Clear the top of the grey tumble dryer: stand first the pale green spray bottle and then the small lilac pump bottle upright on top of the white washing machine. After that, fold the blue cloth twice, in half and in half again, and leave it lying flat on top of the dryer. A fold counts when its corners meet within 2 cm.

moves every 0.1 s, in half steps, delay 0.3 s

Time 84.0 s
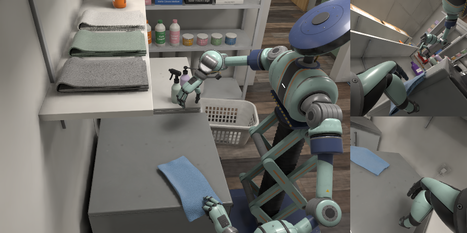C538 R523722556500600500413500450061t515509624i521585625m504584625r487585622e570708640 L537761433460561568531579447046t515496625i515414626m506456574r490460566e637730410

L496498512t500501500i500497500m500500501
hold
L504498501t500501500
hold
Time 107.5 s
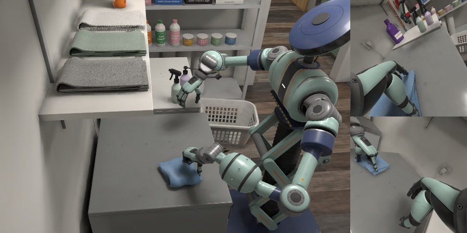C538 R523722556500600500413500450061t515509624i521585625m504584625r487585622e570708640 L523754482494600507563509423064t510504625i521393624m506456567r490458560e607715411

L504490501500500500500
L507480498
L513472489
L517474483
L513482485
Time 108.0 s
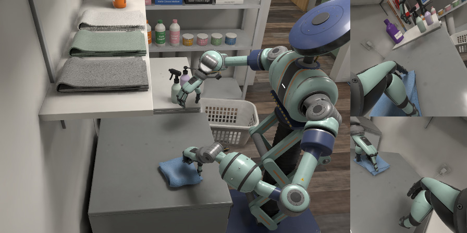C538 R523722556500600500413500450061t515509624i521585625m504584625r487585622e570708640 L523752482494600507563509423066t510504624i522391623m506456567r490458560e607714411

hold
L503498500
hold
hold
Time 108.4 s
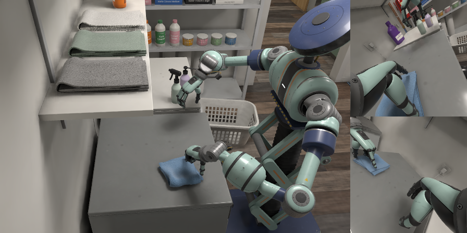C538 R523722556500600500413500450061t515509624i521585625m504584625r487585622e570708640 L525748479494600507563509423067t510505624i522391623m506456567r490458560e609712408

hold
Lt503487500i500502501
Lt502487500i500504501
Lt502488499
Li500504501
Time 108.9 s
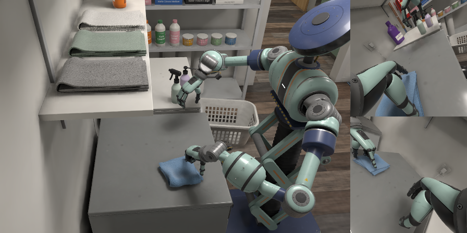C538 R523722556500600500413500450061t515509624i521585625m504584625r487585622e570708640 L525748479494600507563509423066t510505624i522391623m506456567r490458560e609712408

Li500507502
Lt500499500
Li500505501
Li500503500
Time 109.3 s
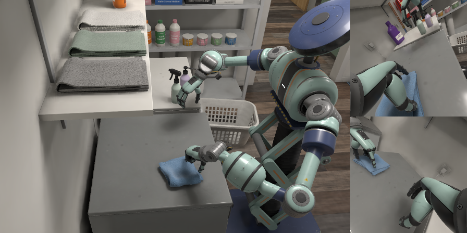C538 R523722556500600500413500450061t515509624i521585625m504584625r487585622e570708640 L525748479494600507563509423049t513491624i522397625m506456567r490458560e609712408

hold
Li499503500
Li499504500
Li500504500
Li500504500
L503506500498500499500i500504499
L503514500
L502520501497500498500i500501500
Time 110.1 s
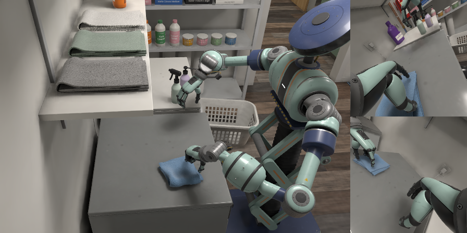C538 R523722556500600500413500450061t515509624i521585625m504584625r487585622e570708640 L525748479494600507563509423044t513490624i521407626m506456567r490458560e609712408

L502520501497500498500
L502518501497500498500
L502516501
L502510501
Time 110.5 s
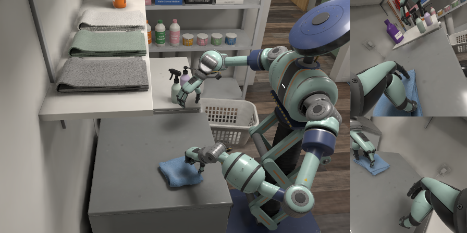C538 R523722556500600500413500450061t515509624i521585625m504584625r487585622e570708640 L525752479496600505564507423042t513490624i521410625m506456567r490458560e608713409

hold
L503504500
hold
Li500494500
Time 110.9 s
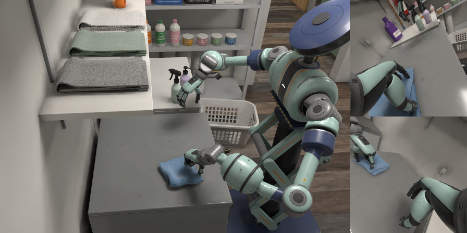C538 R523722556500600500413500450061t515509624i521585625m504584625r487585622e570708640 L525754479496600504564506423042t513490624i521411626m506456567r490458560e608714410

Li499497501
hold
Li500496500
Li500494499
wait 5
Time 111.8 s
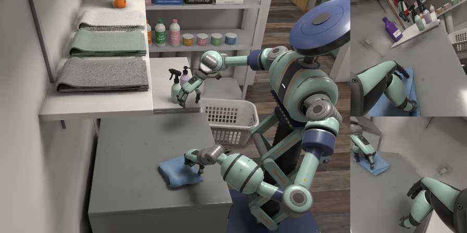C538 R523722556500600500413500450061t515509624i521585625m504584625r487585622e570708640 L525754479496600504564506423042t513489624i520407626m506456567r490458560e608714410

L503502500502500501500
L503502500505500504500
L503502500
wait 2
Li500500501
Li500495500
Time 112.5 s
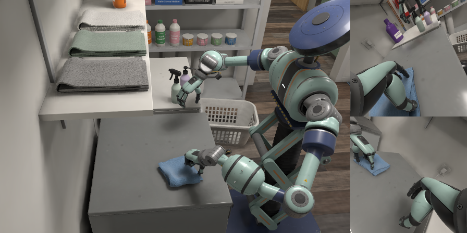C538 R523722556500600500413500450061t515509624i521585625m504584625r487585622e570708640 L525754479495600507563509423043t513489624i520406626m506456567r490458560e609714409

Li501494499
Li501491498
Li501492498
Li500495499
Li500496499
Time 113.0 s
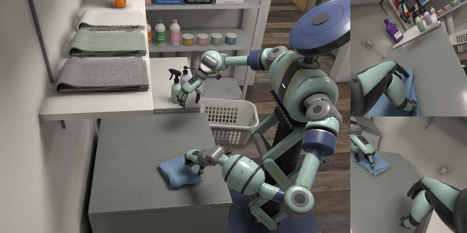C538 R523722556500600500413500450061t515509624i521585625m504584625r487585622e570708640 L525754479495600507563509423044t513489624i521403626m506456567r490458560e609714409

Li500496499
Li500496499
Li500496498
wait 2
L503488500
L504474498
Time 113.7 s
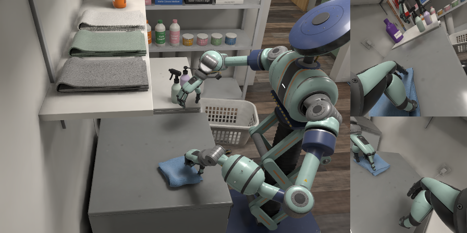C538 R523722556500600500413500450061t515509624i521585625m504584625r487585622e570708640 L525754479495600506563508423049t513489624i521393624m506456567r490458560e609714409

L504462491
L506456482
L510462466
L512474449
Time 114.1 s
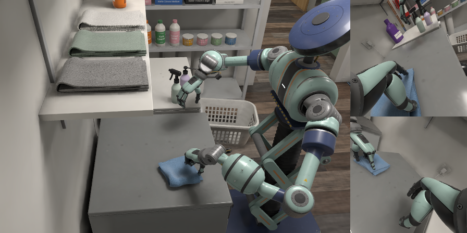C538 R523722556500600500413500450061t515509624i521585625m504584625r487585622e570708640 L525751479495600507563508423049t513490624i521395624m506456567r490458560e609712408

L514486443
L515496449
L511498468
hold
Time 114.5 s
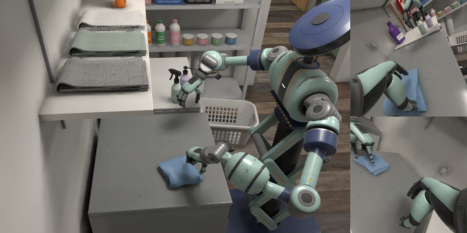C538 R523722556500600500413500450061t515509624i521585625m504584625r487585622e570708640 L526744472495600507563509423049t513490624i521395624m506456567r490458560e612709405

hold
hold
hold
hold
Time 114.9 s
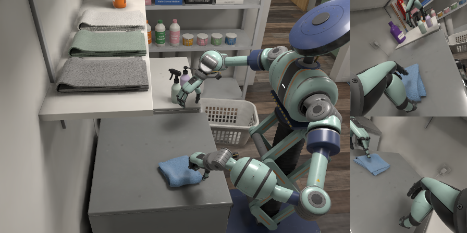C538 R523722556500600500413500450061t515509624i521585625m504584625r487585622e570708640 L528744465495600507564509423049t513490624i521395624m506456567r490458560e617706402

Lt502488501i501497499
Li501508502
Lt502490500i502515504
Li501515504
Li500515502
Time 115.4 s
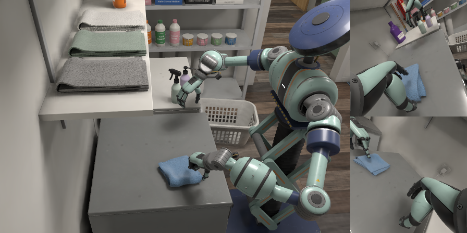C538 R523722556500600500413500450061t515509624i521585625m504584625r487585622e570708640 L528744465495600507564508423044t513484625i521395624m506456567r490458560e617706402

Li499514501
Li499512500
Li500509500
Li500507499
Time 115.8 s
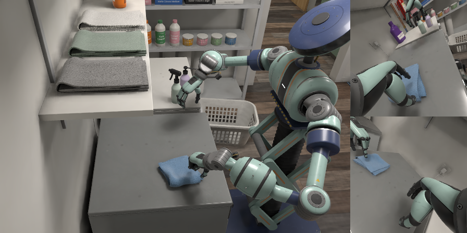C538 R523722556500600500413500450061t515509624i521585625m504584625r487585622e570708640 L528744465495600507564508423028t515478624i523413629m506456567r490458560e617706402

Li500506499
hold
Li500505499
L503500500502500501500i500505498
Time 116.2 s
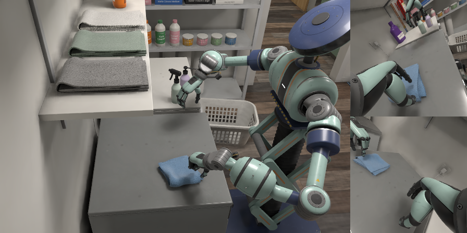C538 R523722556500600500413500450061t515509624i521585625m504584625r487585622e570708640 L528744465495600507564508423021t515478624i522427629m506456567r490458560e617706402

L504506495505506504500i499505498
L503512492510514507500i499504498
L503520492513518509500
L502524494513518509500
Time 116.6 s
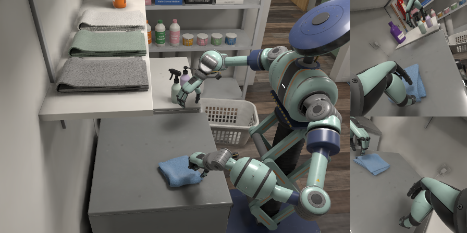C538 R523722556500600500413500450061t515509624i521585625m504584625r487585622e570708640 L528744465494600508563510423017t515478624i522435627m506456567r490458560e617706402

L501522498510514507500
L499518502508508506500
L498512506
L498506509
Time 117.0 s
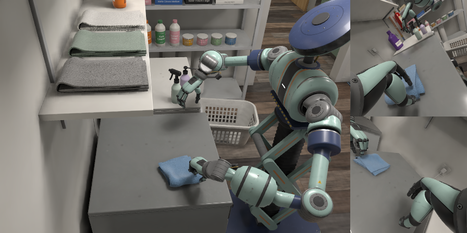C538 R523722556500600500413500450061t515509624i521585625m504584625r487585622e570708640 L528749464489598517551520417016t515478624i521438625m506456567r490458560e620710402

L500500510
L500498510
L499496512
L499496512e473504513
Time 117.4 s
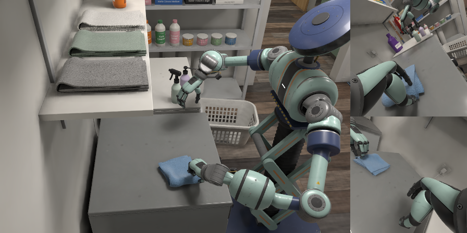C538 R523722556500600500413500450061t515509624i521585625m504584625r487585622e570708640 L527751465488597520550523416016t515478624i521438625m506456567r490458560e619712403

L500496510e475504514
L501496506
L502496504
hold
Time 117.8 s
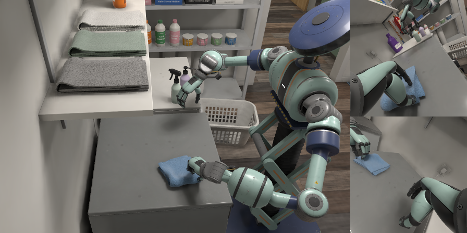C538 R523722556500600500413500450061t515509624i521585625m504584625r487585622e570708640 L526751468488597519550523416016t515478624i521438625m506456567r490458560e618712404

hold
R503498500 L502498504503500502500
L501496506506500505500
L501496508508500506500
L501498506509500504500
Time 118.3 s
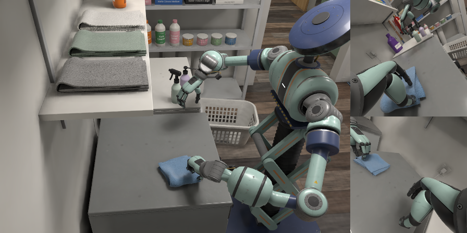C538 R523722556500600500413500450061t515509624i521585625m504584625r487585622e571708640 L526751468488597520550523416016t515478624i521438625m506456567r490458560e618711404

L502498504
hold
hold
hold
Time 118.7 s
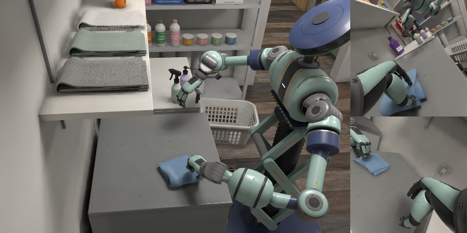C538 R523722556500600500413500450061t515509624i521585625m504584625r487585622e570708640 L525750470485596525549529418016t515478624i521438625m506456567r490458560e619713404

L502502504494500498500
L501506506489500494500
L497506508486500492500
L498506506483500490500
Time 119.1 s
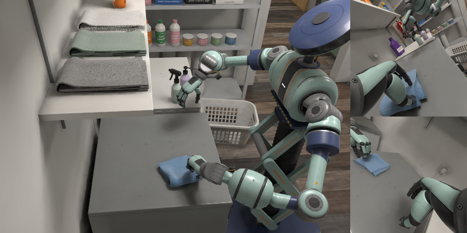C538 R523722556500600500413500450061t515509624i521585625m504584625r487585622e570708640 L525750470485596525549529418016t515478624i521438625m506456567r490458560e619713404

L498504506484500491500
L501504506488500493500
L503502502492500497500
L503500500
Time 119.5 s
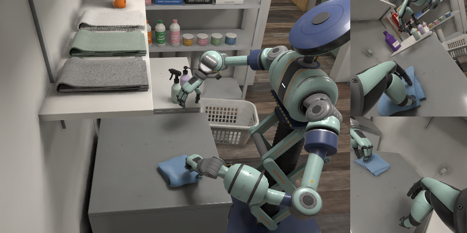C538 R523722556500600500413500450061t515509624i521585625m504584625r487585622e570708640 L525752471492599515550517415016t515478624i521438625m506456567r490458560e614712406

hold
hold
hold
hold
L503500500
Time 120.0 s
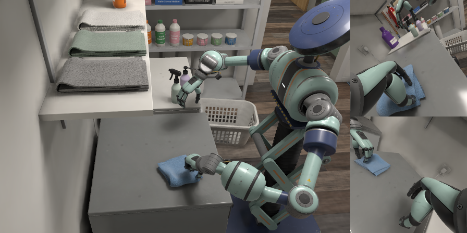C538 R523722556500600500413500450061t515509624i521585625m504584625r487585622e570708640 L525753471494599510550512414016t515478624i521438625m506456567r490458560e611712407

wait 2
Rt505502501i500503500m500501500
Rt530519499i501516498m500512502r500504500
Rt551542486i503540488m500536498r499515500
Rt549564468i505548477m500550490r497536493
Rt519571455i504535479m500548481r496552479
Rt489558461i503517486m500533480r496541478
Rt485531477i501509491
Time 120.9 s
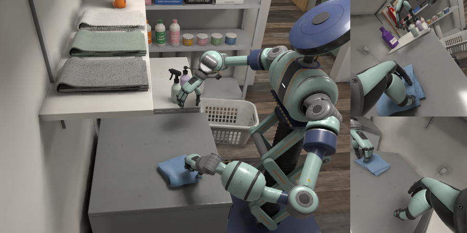C538 R523722556500600500413500450060t545526624i522603623m504599627r487590622e570708640 L525753471494599510550512414016t515478624i521438625m506456567r490458560e611712407

Rt493509493i499502499m500505495
Rt499492507i493480517m500479514r500493506
Rt494478514i490445529m499431519r502455521
Rt481465513i493420523m501401486r506411503
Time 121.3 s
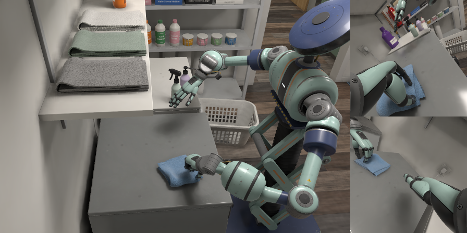C538 R523722556500600500413500450029t561601575i526639601m504650606r483642601e570708640 L525753471494599510550512414016t515478624i521438625m506456567r490458560e611712407

Rt469457501i497434508m502419458r507412464
Rt472465494m502462456r505446447
Rt481478493i500488498r502485462
Rt490489497i500496499m501498493
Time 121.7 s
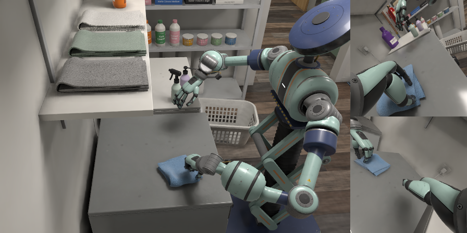C538 R523722556500600500413500450000t552582588i517591628m504581622r485594620e570708640 L525753471494599510550512414016t515478624i521438625m506456567r490458560e611712407

Rt495497497i500497499m501500495
R505500494499500502500t498499498r500500499 L503496500502498501500
R507500483496500505500t499499498 L503486500505498504500
R513504462496498509500t498499498 L504476498508500506500
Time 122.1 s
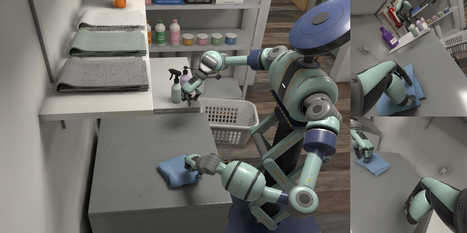C538 R523722556500600500413500450000t523546583i517551626m506543578r490540567e570708640 L525753471494599510550512414016t515478624i521438625m506456567r490458560e611712407

R518506439492498514500 L505468496512502507500
R522510417489496519500 L507470490516504505500
R524512406487496521500e483534443 L509480482519508501500
R526514400486496522500 L511492476518510499500
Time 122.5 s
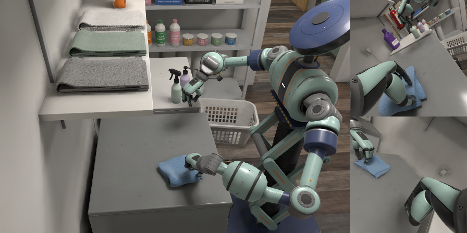C538 R524723552497600498414496450000t522545581i517548625m507544575r490540566e570710638 L525750471492599513551516415016t515478624i521438625m506456567r490458560e613711406

R526514397485496524500 L513496475518512499500
R527514399485494524500 L515496473520512497500
R527514399485494524500 L515496473520512497500
R527514399485496524500 L511496478515512496500
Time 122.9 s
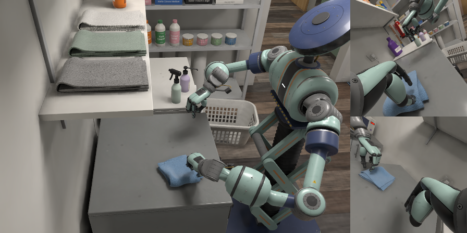C538 R528725533483598489417479449000t521544580i517548625m507544575r490540566e567717626 L526746468491596526546527415016t515478624i521438625m506456567r490458560e616712405

R527516399485496524500e506536428 L509498484511510498500
R525518399486496522500e510532433 L507498490
R521522404486496522500e516532435 L505500496503502500500
R514532411487496521500e521532444
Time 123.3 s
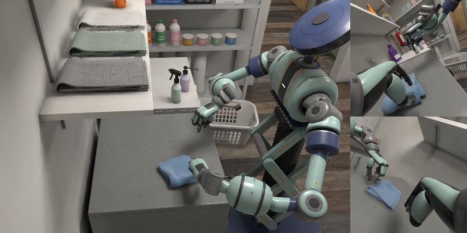C538 R532728510467592477424460450000t521544580i517548625m507544575r490540566e567727610 L528746464496592539539537416016t515478624i521438625m506456567r490458560e618714405

R503548425490496517500e524530458
R491556441491498513500e523526469 L503498500
R484560454493500510500e519522477
R485554467495500506500
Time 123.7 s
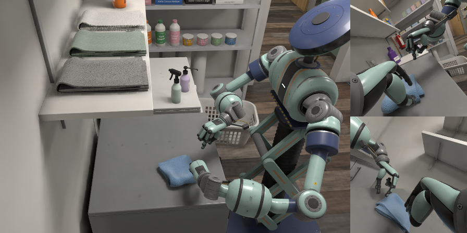C538 R536733489454583468432444452000t521544580i517548625m507544575r490540566e570734595 L529745462498591542537540416016t515478624i521438625m506456567r490458560e618714406

R490538480496500505500
R496520489
R500506497
hold
